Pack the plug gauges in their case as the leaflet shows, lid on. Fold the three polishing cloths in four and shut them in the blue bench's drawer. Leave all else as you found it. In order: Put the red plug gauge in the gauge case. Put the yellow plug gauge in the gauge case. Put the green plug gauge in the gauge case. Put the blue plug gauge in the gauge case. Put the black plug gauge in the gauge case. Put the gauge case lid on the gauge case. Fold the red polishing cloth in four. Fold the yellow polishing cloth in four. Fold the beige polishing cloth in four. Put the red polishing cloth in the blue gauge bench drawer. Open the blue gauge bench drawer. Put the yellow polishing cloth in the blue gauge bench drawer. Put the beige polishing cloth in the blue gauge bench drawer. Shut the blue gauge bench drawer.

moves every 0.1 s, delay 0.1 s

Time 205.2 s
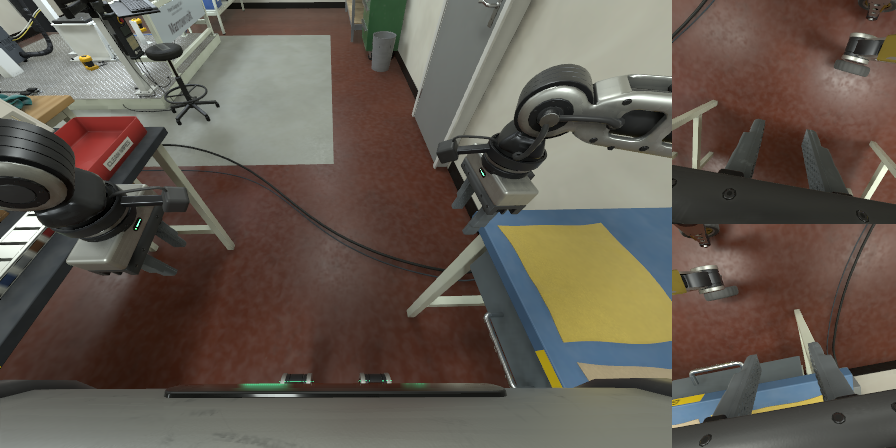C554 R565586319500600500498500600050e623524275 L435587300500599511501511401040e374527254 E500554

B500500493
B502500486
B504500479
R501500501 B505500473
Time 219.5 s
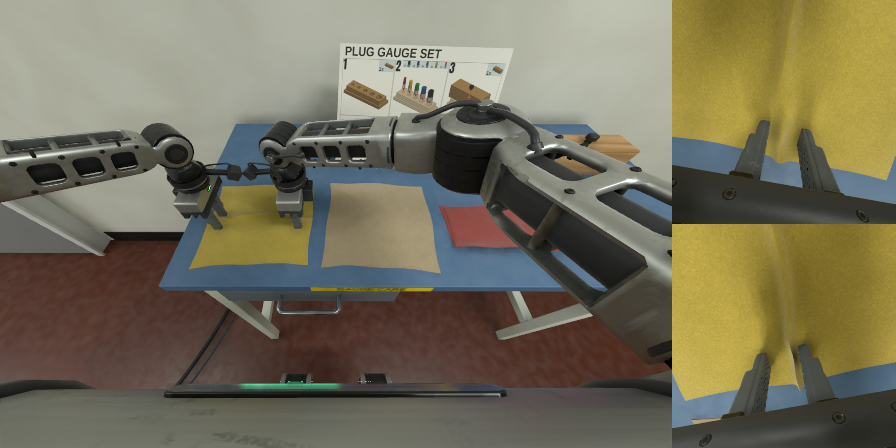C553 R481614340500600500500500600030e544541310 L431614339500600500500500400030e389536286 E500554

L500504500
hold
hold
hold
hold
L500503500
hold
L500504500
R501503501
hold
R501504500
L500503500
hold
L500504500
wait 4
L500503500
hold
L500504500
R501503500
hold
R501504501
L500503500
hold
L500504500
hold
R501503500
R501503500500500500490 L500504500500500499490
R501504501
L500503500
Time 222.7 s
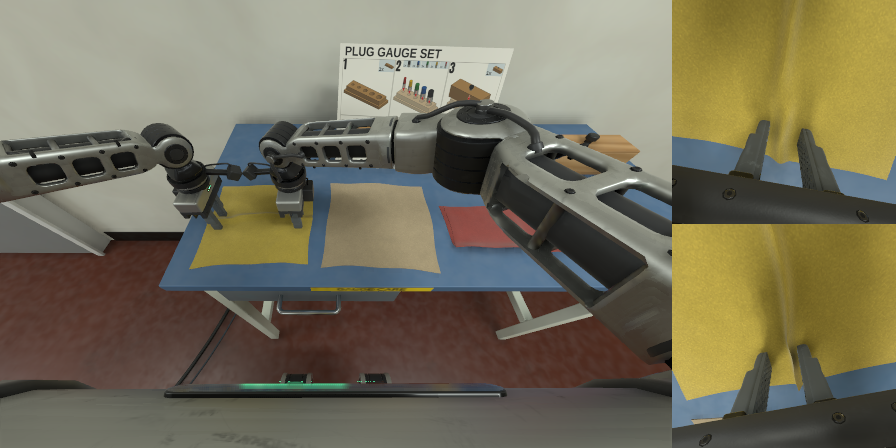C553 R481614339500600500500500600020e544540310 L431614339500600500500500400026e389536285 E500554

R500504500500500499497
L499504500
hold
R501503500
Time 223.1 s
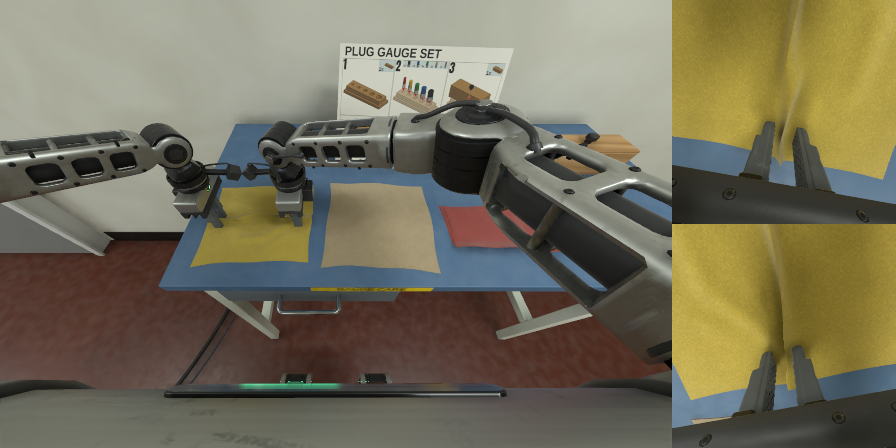C553 R481614339500600500500500600019e544540310 L431614339501600501500501400020e389536285 E500554

hold
R500504501
R500504501499501500505
hold
R501504500500500500500
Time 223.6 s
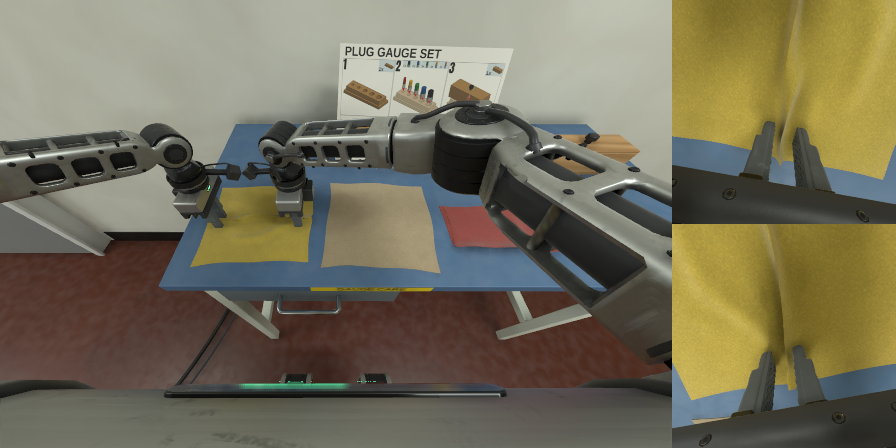C553 R481614340500600500500500600020e544541310 L431614339501600501500501400020e389536285 E500554

R501503500500500500497
hold
R501504500
L499503500
hold
L499504500
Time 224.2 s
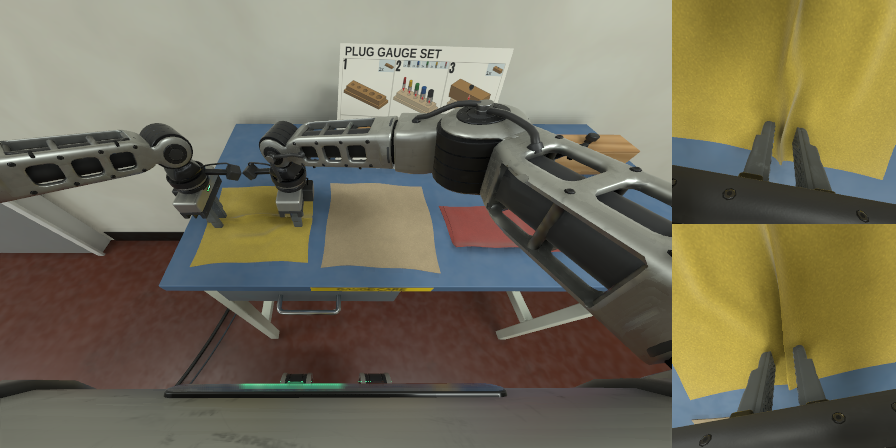C553 R481614340500600500500500600020e544541311 L431614339501600501500501400020e389536285 E500554

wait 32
R501503500500500500490 L499503500500500500490
hold
R501504500500500499497 L499504500
L499504500499500501497
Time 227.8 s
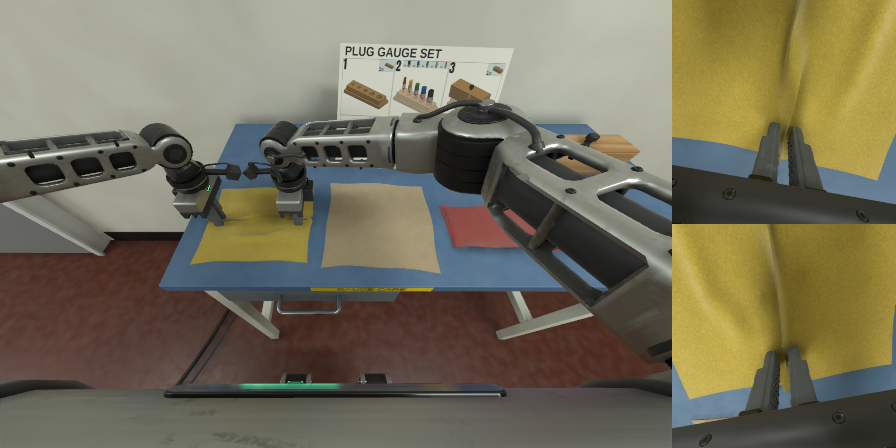C553 R481614339500600500500500600007e544540311 L432614339501600501500501400010e389536285 E500554

R501504500499500500503
R501504500499500500500 L499504500500500500504
R501504500500500499495 L499504499500500500495
R501504500500500499495
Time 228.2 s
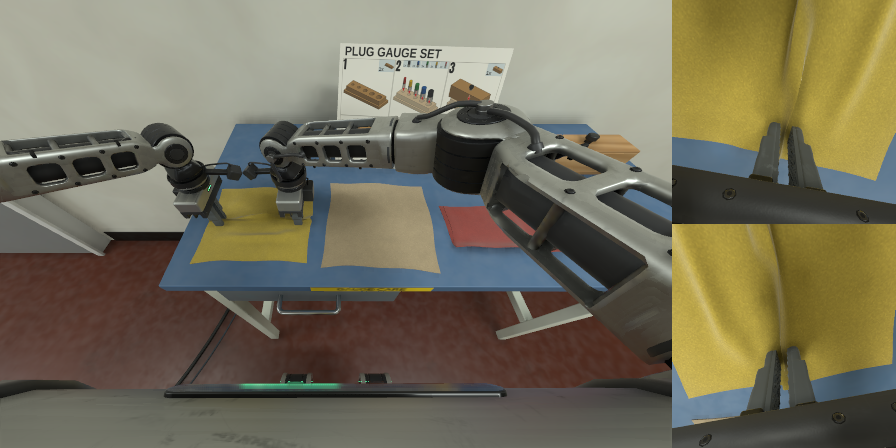C553 R481614339500600500500500600009e544541310 L432614339500600500500500400010e389536286 E500554

hold
R501503501
hold
R501504500
hold
hold
hold
hold
hold
hold
R501503500
hold
L499504499
R501504500
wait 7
R501503500
hold
R501504501
hold
hold
hold
R501503500
hold
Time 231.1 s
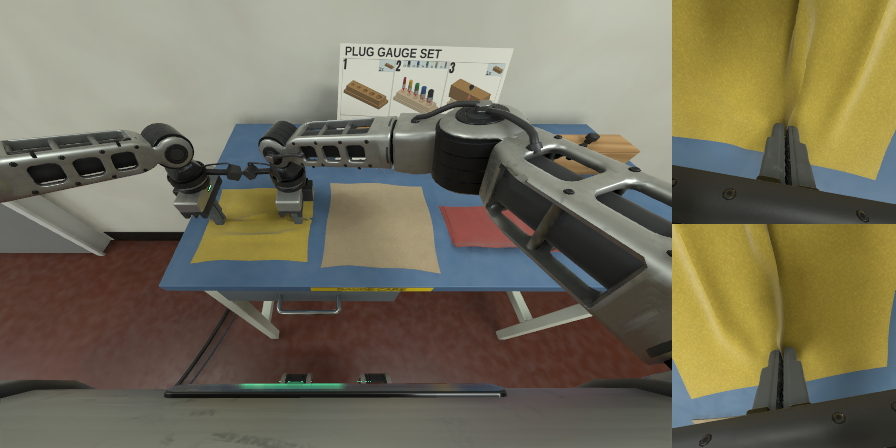C553 R481614339500600500500500600003e544541310 L432614339500600501500501400002e389536286 E500554

R501504500
hold
hold
hold
hold
hold
hold
R501503500
hold
R501504500
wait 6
R501503500
hold
R501504500
hold
hold
hold
hold
R501500500 L499501500
R501496500 L499496500
R501488501 L499489500
R500482500 L500482500
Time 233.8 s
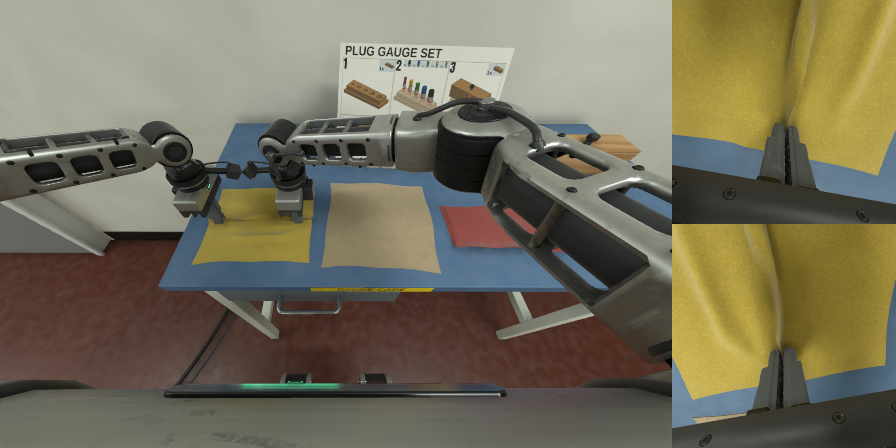C553 R481612339500600500500500600003e544540310 L432612339500600500500500400002e389536285 E500554

R500480501 L500479500
R500479502 L500479501
R499478502 L500479502
R500478503 L500479503
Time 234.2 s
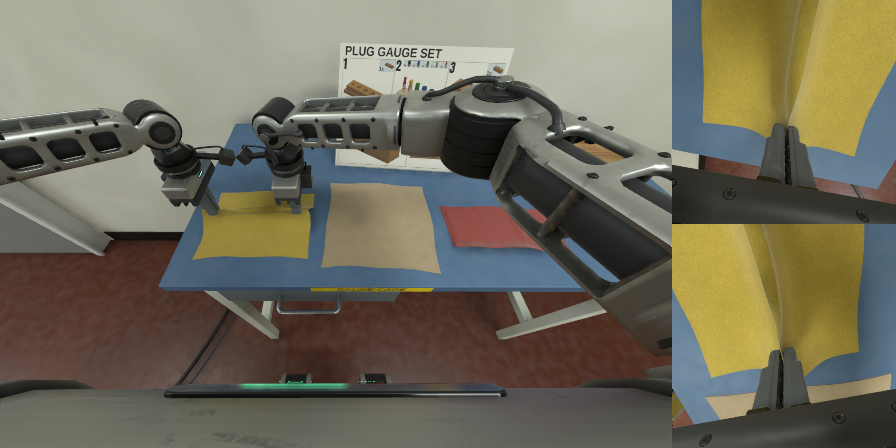C553 R481603340500600500500500600003e546535311 L432603339500600500500500400002e388533284 E500554

R500479504 L500478504
R501479505 L500478505
R500479505 L500479505
R500479505 L500479506
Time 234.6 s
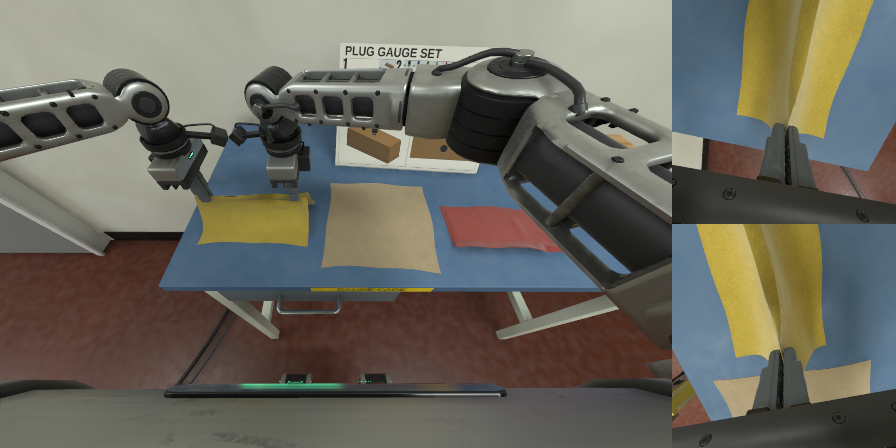C553 R481593342500600500500500600003e546530312 L432593341500600500500500400002e388530284 E500554

R500480505 L500480506e501490503
R500481505 L500482505
R499485503 L500486504
R499490502 L500491503
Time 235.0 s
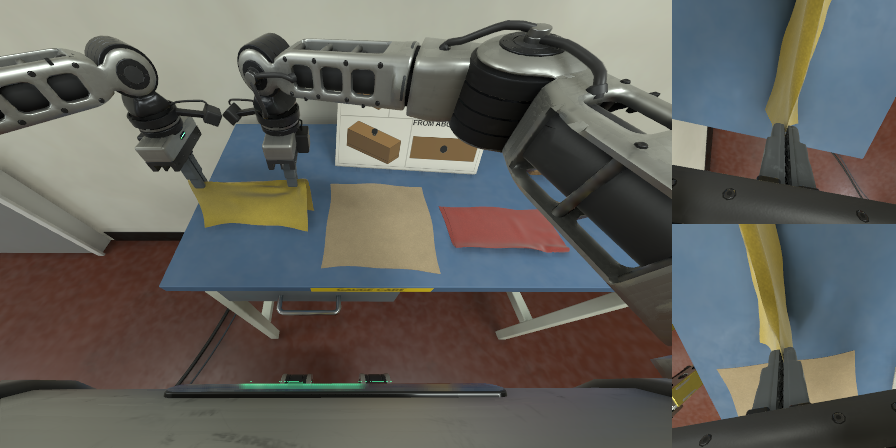C553 R481585344500600500500500600003e545526312 L431585344500600500500500400002e388527286 E500554

L500495502
R500499501
hold
hold
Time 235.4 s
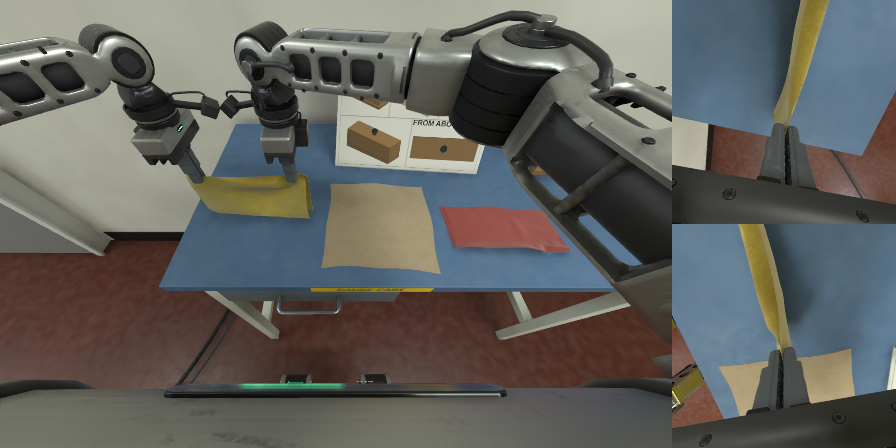C553 R481583344500600500500500600003e545525311 L432583344500600500500500400002e389526286 E500554

hold
hold
hold
hold
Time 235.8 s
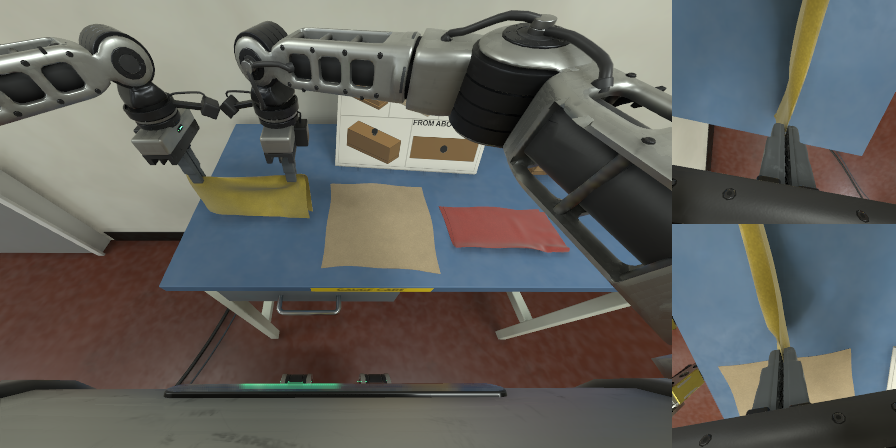C553 R481583344500600500500500600003e545525311 L432583344500600500500500400002e389526286 E500554

R500502497501500500500 L500502497501500500500
R500504494502500500500 L500503494502500500500
R500505491503500500500 L500504490503500500500
R500507488504500500500 L500506486504500500500
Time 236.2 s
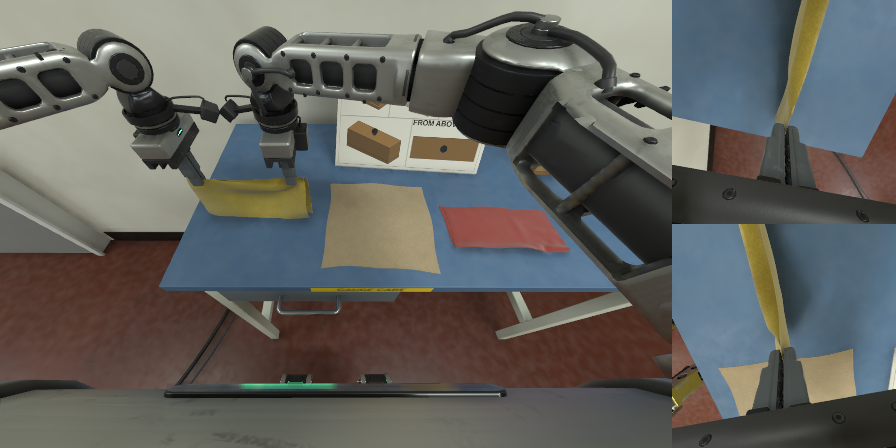C553 R481584343500600502500498600003e546525312 L432584342500600502499502400002e388526285 E500554

R500508486504500500500 L500508485504500500500
R500509484504500500500 L500509484504500499500
R501510484505500500500 L500510485505500499500
R501511485504500500500 L500510485505500500500
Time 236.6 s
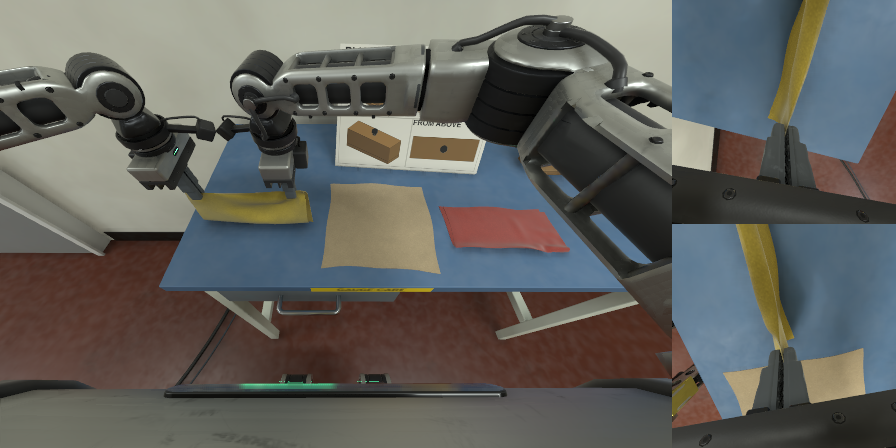C553 R481587337500600508500492600003e549525312 L432587337501600508499508400002e384528278 E500554

R501511485504500500500 L500510485504499500500
R500512486504500500500 L500511486503500500500
R499512486503500500500 L500511487503500500500
R499512486503500500500 L500512486503500500500
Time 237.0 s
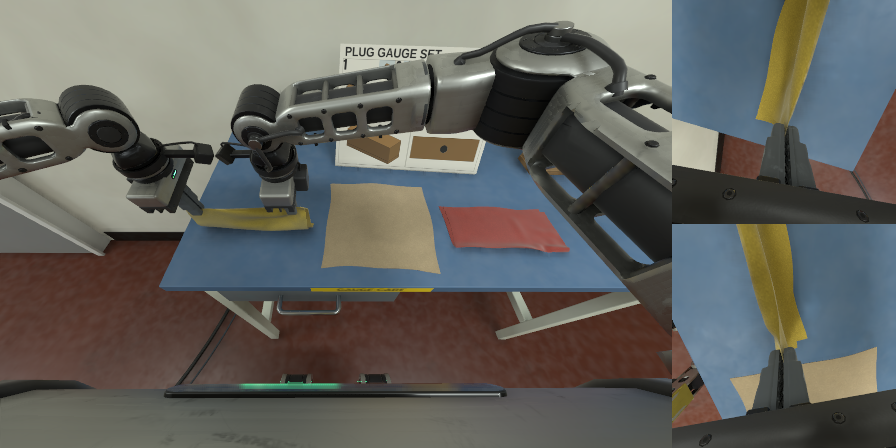C553 R481593330501599515500485599003e551526312 L431593329501599515500515401002e380529272 E500554

R499512487503500500500 L500513486504500500500
R500512487504500500500 L500513487504500500500
R500512486504500500500 L500513487504500500500
R500513486503500500500 L500513486504500500500
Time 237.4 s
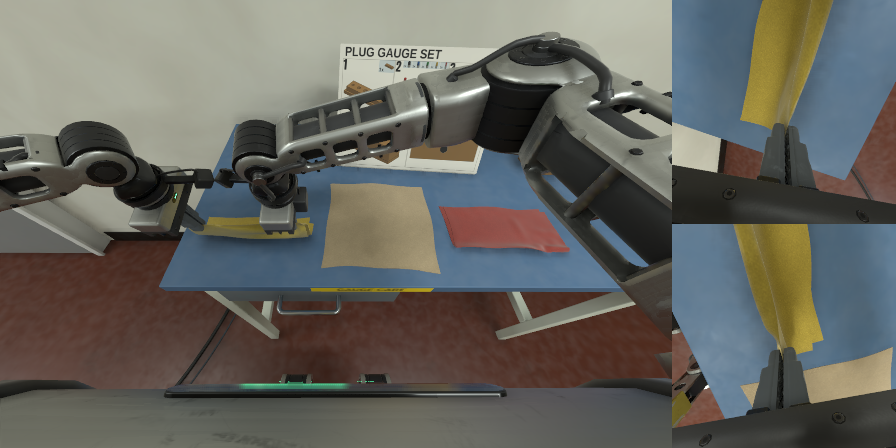C553 R480598324501598521500479598003e550527312 L431598323501598521500521402002e378531266 E500554

R500513486503500500500 L500513486503500500500
R500513485504500500500 L500513487503500500500
R500512485504500500500 L500512487504500500500
R500512486504500500500 L500511486504500500500
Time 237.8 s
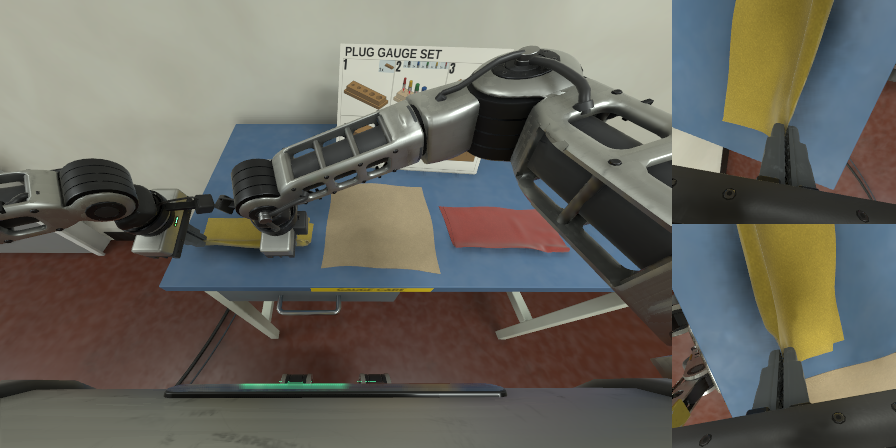C553 R480604317500597526500474597003e549529312 L431604317501597526500526403002e376532261 E500554

R500512486503500500500 L500511485504500500500
R500512486503500500500 L500512486504500500500
R500511487504500500500 L500511487503500500500
R500510488503500500500 L500510488503500500500
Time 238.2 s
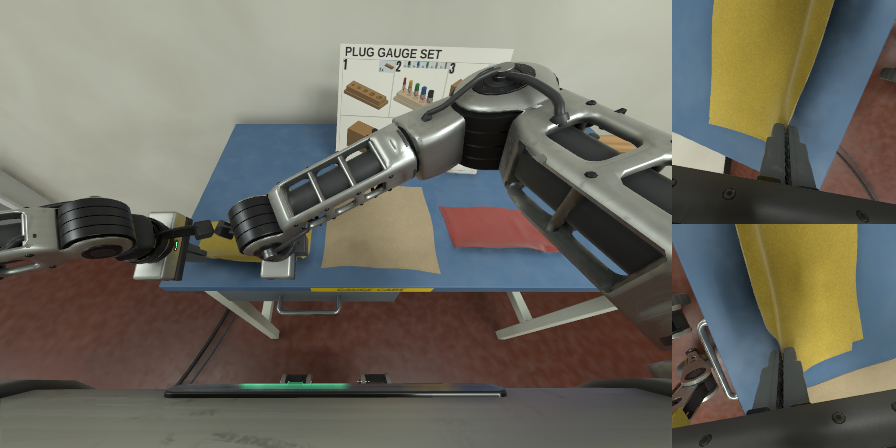C553 R480609311500595531500469595003e546532312 L431609311501595532500532405002e375533256 E500554

R500508491502500500500 L500508491
R501505494 L500504494501500500500
R500502497501500500500 L500502497
hold
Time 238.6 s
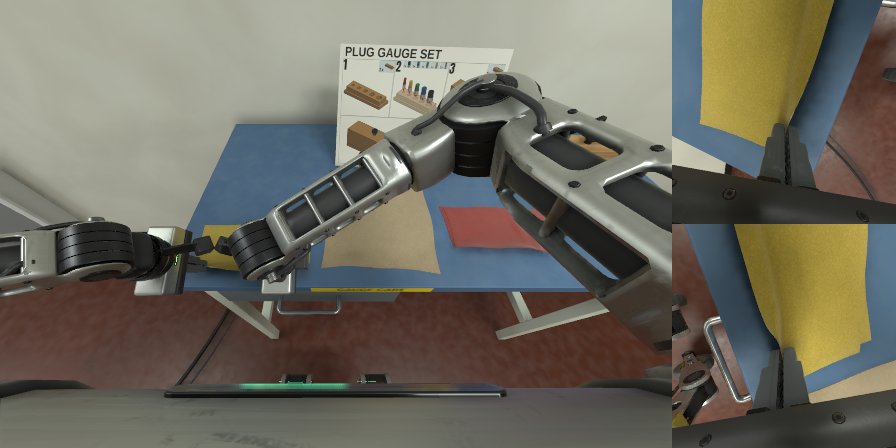C553 R480612307501594534500466594003e543534311 L431612307501594534500534406002e374533253 E500554

hold
hold
R500500500500500500507 L499500500501500500515
L499499500501500500508
R501499500 L500499500500500500500
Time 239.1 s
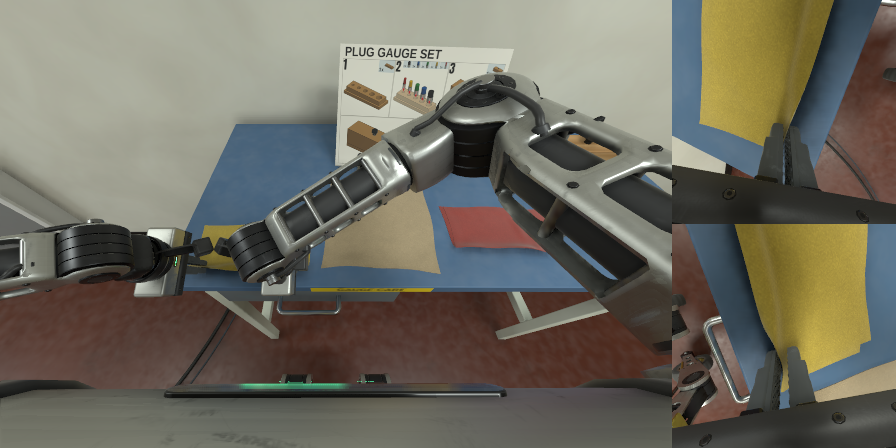C553 R480612307501594535500465594009e543534311 L431612307501594535500535406017e374533253 E500554

hold
R500499501500500500511 L500499500500500500510
R500498500 L500498500
R500495500500500500508 L500496500500500500511
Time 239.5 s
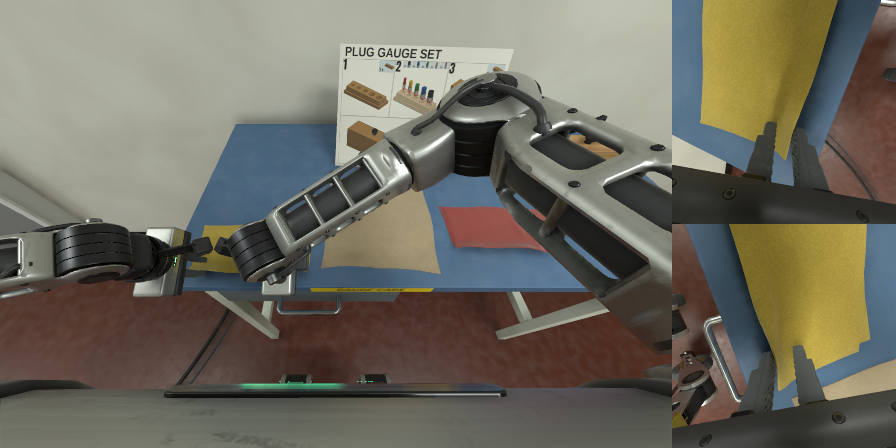C553 R480612307501594535500465594020e543534311 L431612307501594535500535406020e374533253 E500554

R500493500 L500493500
R500489500 L500489500
R500485500 L500486500
R501481501497500500500 L501482501497500500500
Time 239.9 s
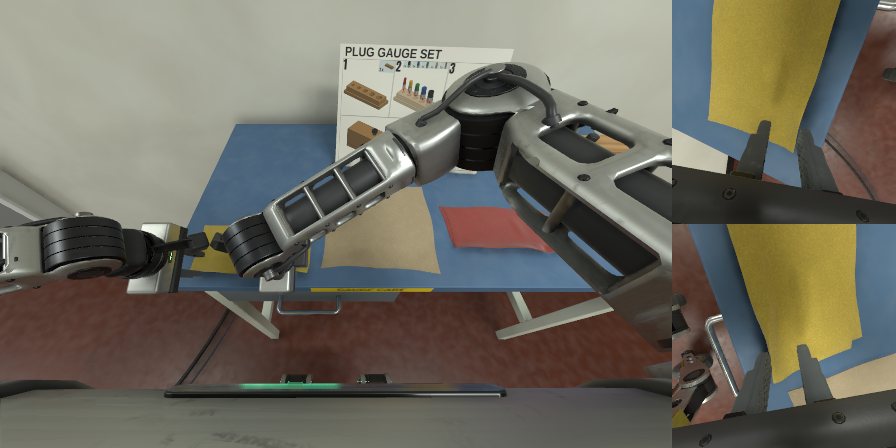C553 R480608307501594535500465594028e544532311 L431608307501594535500535406028e374532251 E500554

R502478502492501500500 L503477502492501500500
R508481505490501500505 L510480505490501501505
R519489508493501500500 L518489509493501501500
R526497510496501500500 L525496512496501500500e511502539
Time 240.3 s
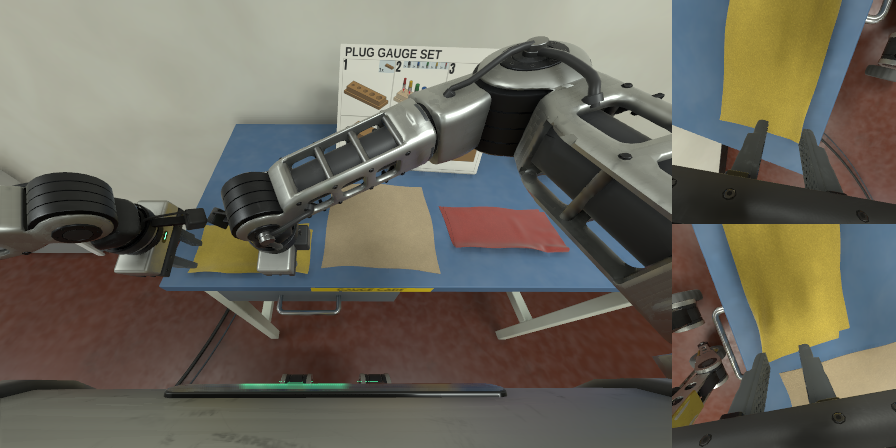C553 R483599309501597524501476597033e549528312 L434599309500597525499525403033e374531255 E500554

R529501511497501500500 L530500512497501500500e514502542
R530503512497501500500 L531501513497501500500e517502542
R531503513497501500500 L531502513497501500500
R532502513497500500503 L531502514497501500503
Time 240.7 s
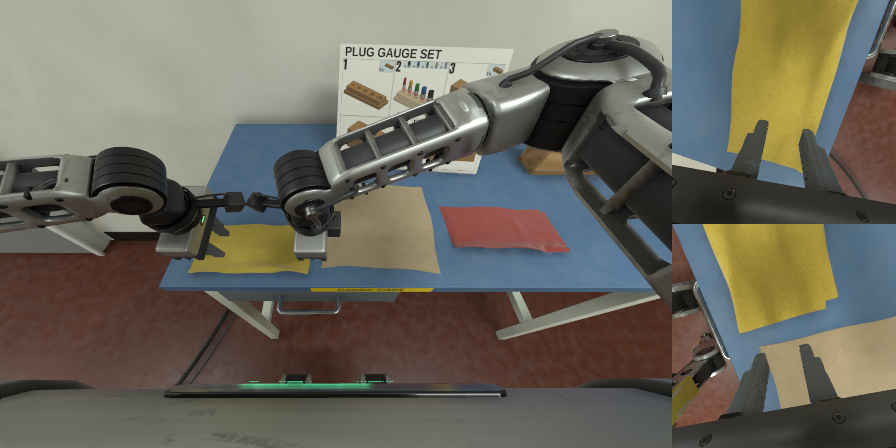C553 R496600314501598520503480598033e563527313 L447599314501598520497520402033e381532273 E500554

R532501513497500500500 L531502514497500500500
R532501512497501500500 L531502514497500500500
R532502511497501500500 L531501514498501500500
R532502511497501500504 L531501513498501500504
